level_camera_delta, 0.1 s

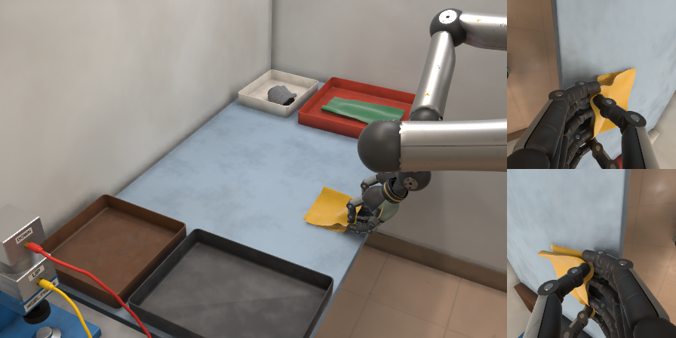R 321 905 1162, -48 85 22, 75 53 -40, 1, tips 0 -11 144, 23 -4 144, 0 8 147, -23 -1 145. L 271 905 1073, -45 85 28, -75 -52 40, 1, tips 0 11 144, 23 3 144, 0 -7 147, -23 1 145. Base. Camera 933, 0 56 83, 100 0 0

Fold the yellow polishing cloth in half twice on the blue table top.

R500500500500500500518t500490501i500522502m500511499r500520501 L500500500500500500518t500509501i500482502m500488499r500481502 B500500500
